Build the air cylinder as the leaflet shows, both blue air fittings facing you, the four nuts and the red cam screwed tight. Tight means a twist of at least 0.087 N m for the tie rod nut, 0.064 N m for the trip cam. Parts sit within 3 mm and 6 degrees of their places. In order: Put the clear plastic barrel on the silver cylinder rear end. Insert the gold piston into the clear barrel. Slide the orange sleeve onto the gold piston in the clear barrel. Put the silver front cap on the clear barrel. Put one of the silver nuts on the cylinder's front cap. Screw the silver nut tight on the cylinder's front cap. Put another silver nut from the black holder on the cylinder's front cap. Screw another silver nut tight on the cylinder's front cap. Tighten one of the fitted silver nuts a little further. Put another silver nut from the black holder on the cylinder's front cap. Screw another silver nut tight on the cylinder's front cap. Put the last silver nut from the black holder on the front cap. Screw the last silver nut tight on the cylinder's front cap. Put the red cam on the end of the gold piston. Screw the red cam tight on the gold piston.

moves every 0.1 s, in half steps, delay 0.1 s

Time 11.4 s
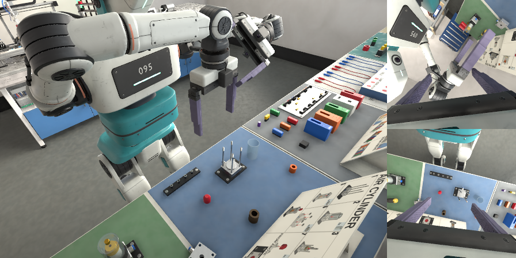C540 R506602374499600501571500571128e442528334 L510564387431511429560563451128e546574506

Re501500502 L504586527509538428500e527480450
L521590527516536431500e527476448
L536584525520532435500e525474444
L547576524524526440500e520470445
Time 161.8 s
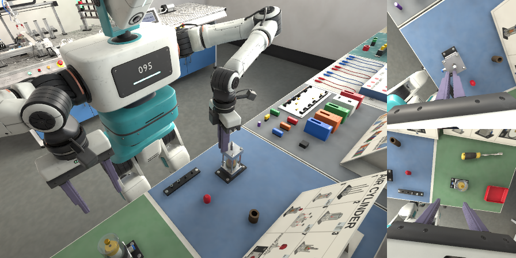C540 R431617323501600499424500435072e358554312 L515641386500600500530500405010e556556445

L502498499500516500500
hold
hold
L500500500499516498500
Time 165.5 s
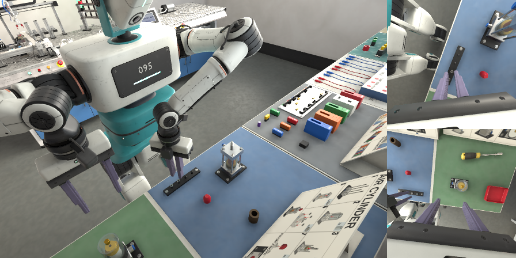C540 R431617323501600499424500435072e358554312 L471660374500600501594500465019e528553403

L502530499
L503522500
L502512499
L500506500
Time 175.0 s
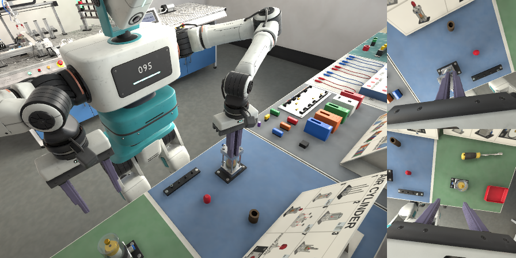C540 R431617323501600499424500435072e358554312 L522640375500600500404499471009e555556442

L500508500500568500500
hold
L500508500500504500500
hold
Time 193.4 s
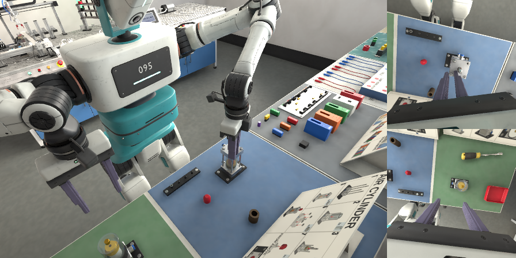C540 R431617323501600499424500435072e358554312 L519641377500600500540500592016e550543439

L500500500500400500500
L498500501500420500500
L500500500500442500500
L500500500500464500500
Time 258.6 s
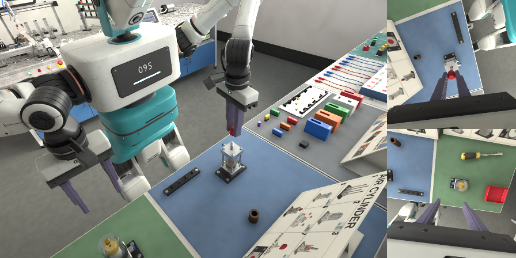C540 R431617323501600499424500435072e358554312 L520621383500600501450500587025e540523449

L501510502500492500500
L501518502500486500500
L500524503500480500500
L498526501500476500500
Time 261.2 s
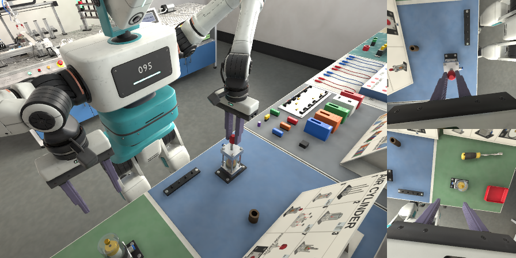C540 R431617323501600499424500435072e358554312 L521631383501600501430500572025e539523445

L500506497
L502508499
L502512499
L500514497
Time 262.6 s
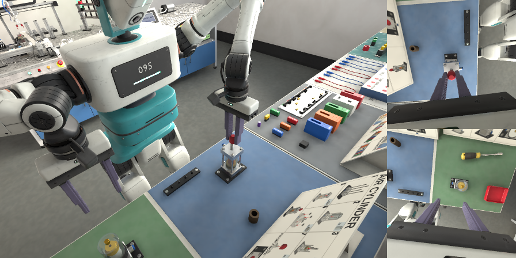C540 R431617323501600499424500435072e358554312 L521631383501600501430500572025e539523445

L500494500
hold
hold
hold
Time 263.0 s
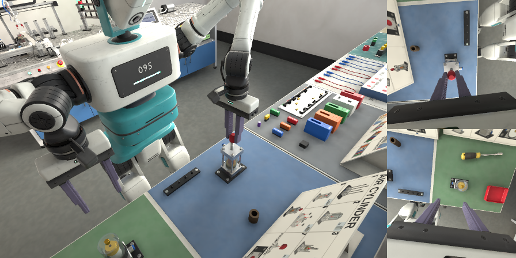C540 R431617323501600499424500435072e358554312 L521629383501600501430500572025e539523445

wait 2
L500504500
L500506500
hold
L500502500
L500502500
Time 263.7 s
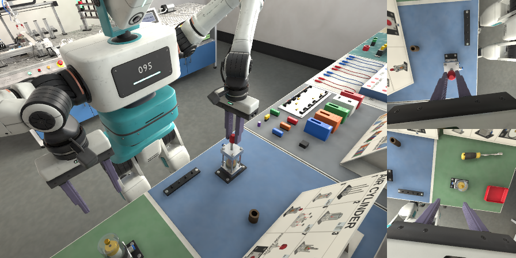C540 R431617323501600499424500435072e358554312 L521630383501600501430500572025e539523445

L500504500
hold
hold
L497500500
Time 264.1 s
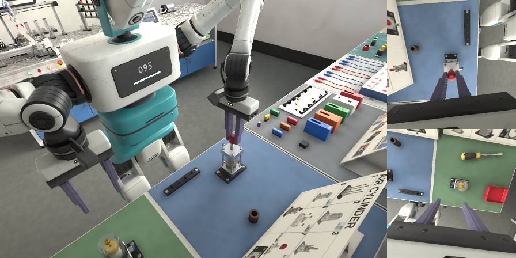C540 R431617323501600499424500435072e358554312 L521631383501600501430500572025e539523445

L499502498
L502502499
hold
L501502502
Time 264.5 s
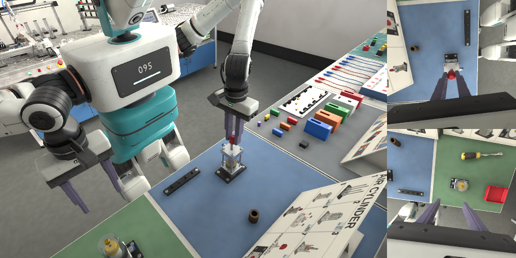C540 R431617323501600499424500435072e358554312 L521631383501600501430500572025e539523444

L498504501
L500508503
L500510503
L500512503
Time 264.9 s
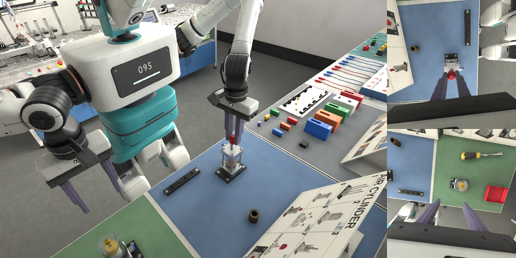C540 R431617323501600499424500435072e358554312 L521631383501600500430500572025e539523445

hold
L500500500500500500500
hold
hold
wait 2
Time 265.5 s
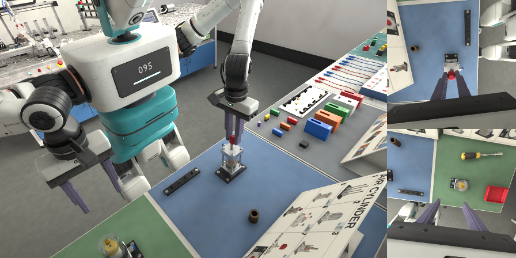C540 R431617323501600499424500435072e358554312 L521631383501600500430500572025e539523445

hold
L500498503
L500496503
L500494500501500502500
L502492499
L500494500500500500500
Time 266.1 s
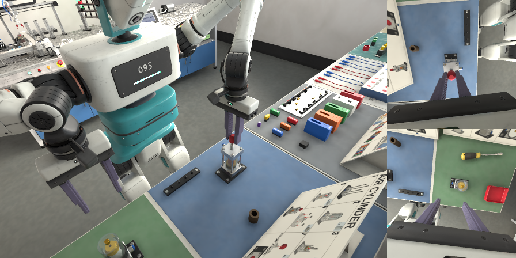C540 R431617323501600499424500435072e358554312 L521630383500600501430500572025e539523445

hold
hold
hold
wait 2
L500504497
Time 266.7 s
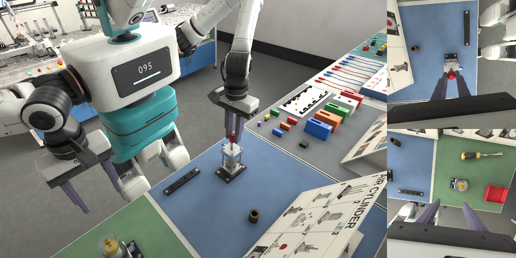C540 R431617323501600499424500435072e358554312 L521630383500600501430500572025e539523446

L499504496
L499504498
L498504501
hold
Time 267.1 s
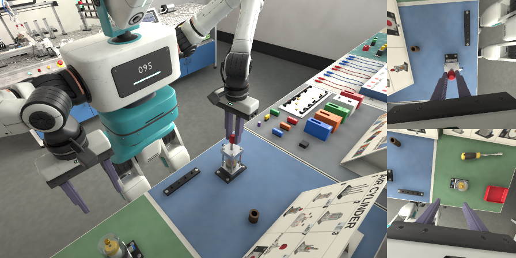C540 R431617323501600499424500435072e358554312 L520630382500600501430500572025e539523445

L498502501
L499502498
L500502497
L503500500
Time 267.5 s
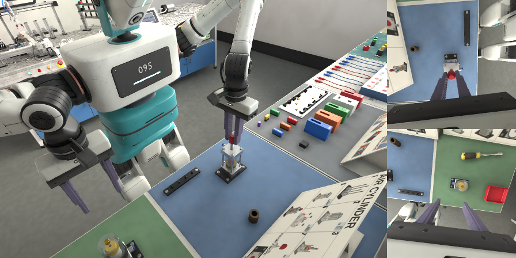C540 R431617323501600499424500435072e358554312 L520631383500600501430500572025e539523444

L502500503
L498500504
L497502502
L500504497
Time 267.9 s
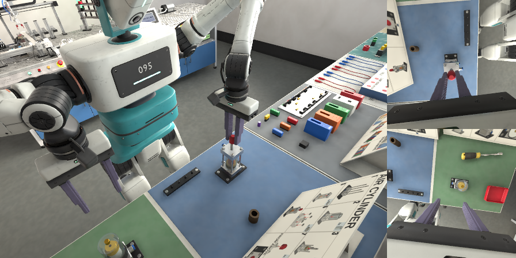C540 R431617323501600499424500435072e358554312 L520631383500600501430500572025e539523445

L502506496
L502508499
L500506500
L498506501
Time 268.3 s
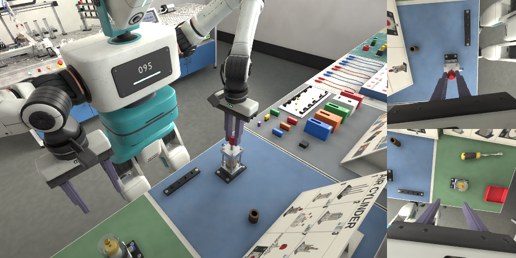C540 R431617323501600499424500435072e358554312 L520632383500600501430500572025e540524444

L498506501
hold
hold
L502500499500548500500e521522507
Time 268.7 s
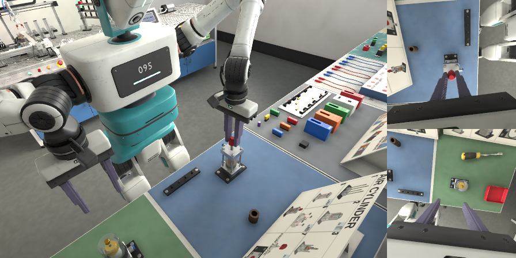C540 R431617323501600499424500435072e358554312 L520633383500600501430500572025e540524443

L500500497500596500500e551562518
L502500499500612500500
L502500499498612501500
L500500497500612500500
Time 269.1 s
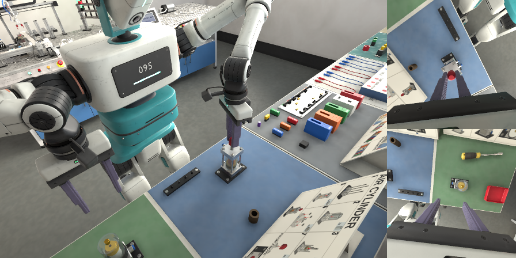C540 R431617323501600499424500435072e358554312 L520633383501600501481500598025e547533446

L499500496500612500500
L500502497498612501500
L502502496498612501500
L499502496497614500500e509518505
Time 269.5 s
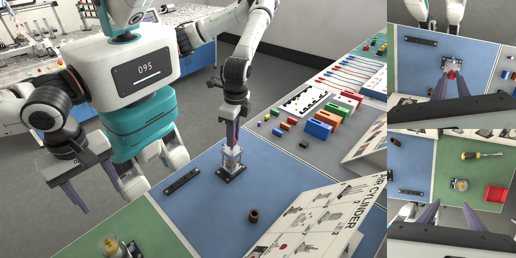C540 R431617323501600499424500435072e358554312 L519633385501600500562500579025e550539448

L499502496497614500500
L498502497498614501500
L498502497500612500500
L498502497498612501500e506516501
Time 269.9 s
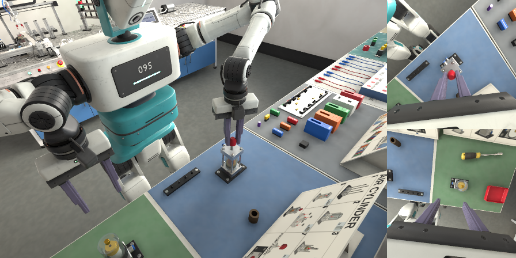C540 R431617323501600499424500435072e358554312 L520633386500600500599500515025e553544449

L497502500498614501500
L497502500498614501500
L497502500500612500500e506514501
L497502500500612500500
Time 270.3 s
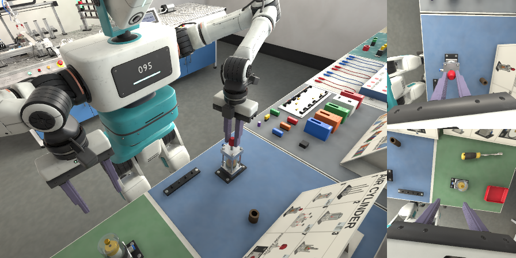C540 R431617323501600499424500435072e358554312 L522633386500600499568500427025e554548449

L497502500500614500500
L498502501500614500500e503512500
L498502501501612502500
L498500501501612502500
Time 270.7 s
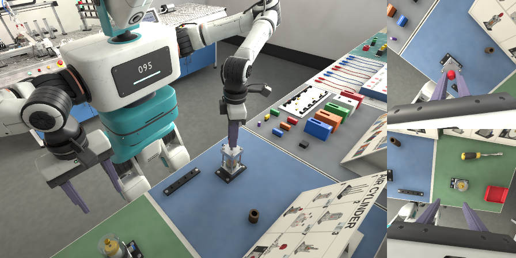C540 R431617323501600499424500435072e358554312 L523633385500600500499500400025e555551449

L500500500498614501500e502512499
L501500502498614501500
L500500500500614500500
L500500500500612500500e502508499
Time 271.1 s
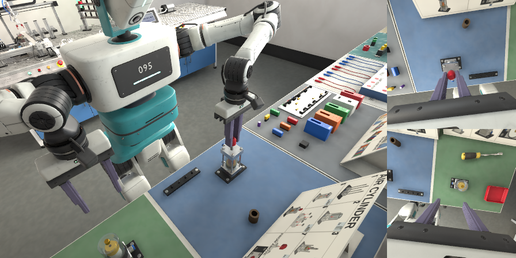C540 R431617323501600499424500435072e358554312 L523633383499600500417500444025e556554450

L502500499500604500500
L500500500500566500500
hold
hold
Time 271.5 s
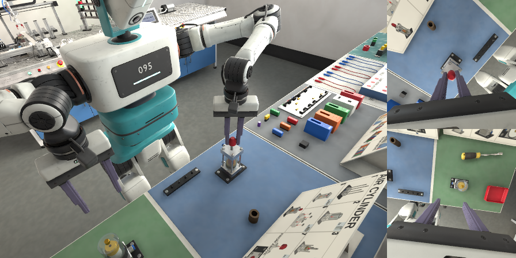C540 R431617323501600499424500435072e358554312 L521633382500600501401500512025e556555449

L500500500500500500500
hold
L500500500500500500515
L500500500500500500508
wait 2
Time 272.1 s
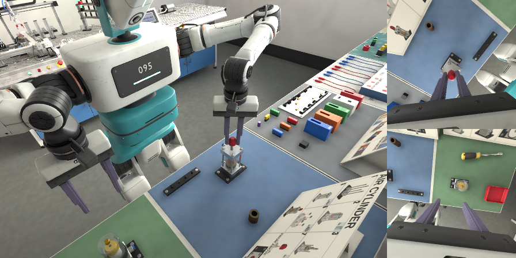C540 R431617323501600499424500435072e358554312 L521633383500600501401500513035e556555449

hold
hold
L500500500500492500500
L500500500500454500500
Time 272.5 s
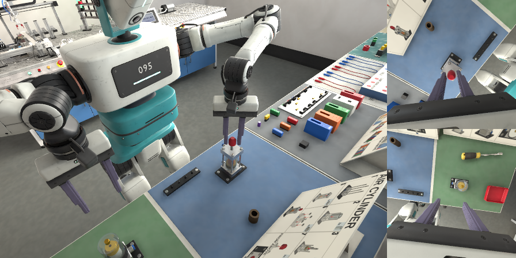C540 R431617323501600499424500435072e358554312 L521633382500600501401500513033e556555449

L500500500500412500500e499488506
L501500502500394500500
L500500500500392500500
L500500500500390500500e498488504
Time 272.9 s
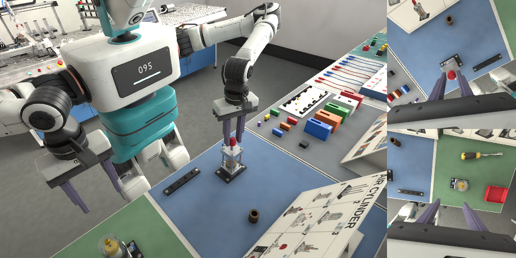C540 R431617323501600499424500435072e358554312 L523633383500600501409500459033e556554450

L500500500500390500500
L499500498500390500500
L499502498500390500500e496486498
L500502500500390500500
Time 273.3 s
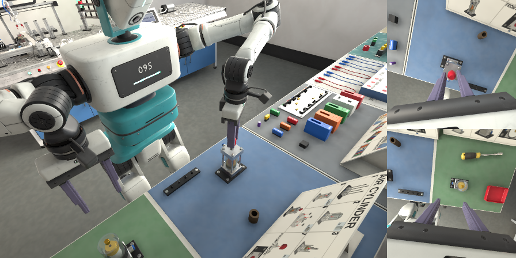C540 R431617323501600499424500435072e358554312 L523633384499600500470500405033e556552450

L498500501500390500500
L500500500500390500500e496484501
L500500500500390500500
L502500499500390500500
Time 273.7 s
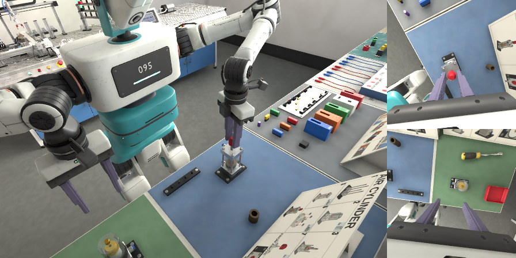C540 R431617323501600499424500435072e358554312 L522634386499600500551500414033e555549450

L500500500500390500500e493484498
L500500500499390498500
L499500498499390498500
L500502500500390500500e492482496
